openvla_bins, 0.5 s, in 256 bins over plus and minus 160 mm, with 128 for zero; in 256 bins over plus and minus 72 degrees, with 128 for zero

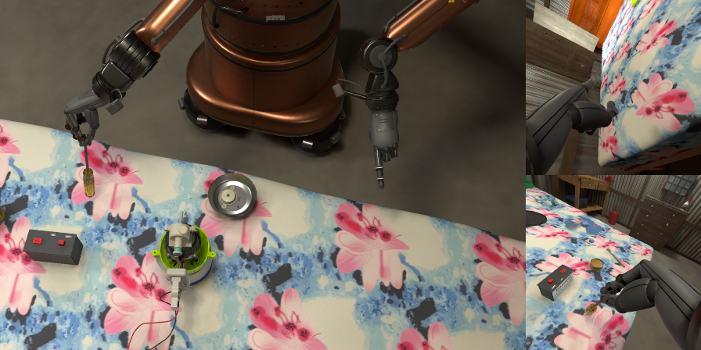R -354 -70 1216, -8 83 55, -99 -15 8, 0, tips 12 32 104, 20 40 105, 5 45 105, -8 36 47. L 245 -31 1267, 19 61 77, -1 -78 63, 5, tips 19 -60 89, 22 -120 82, 4 -34 54, -8 -32 49. Camera 1273, 1 -45 -89

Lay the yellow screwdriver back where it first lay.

148 142 124 119 125 126 0 128 128 128 128 128 128 128 128 128 128 128 128 128 128 128 128 128 128 14 128 128 128 128 128 128 128 128 128 128 128 128
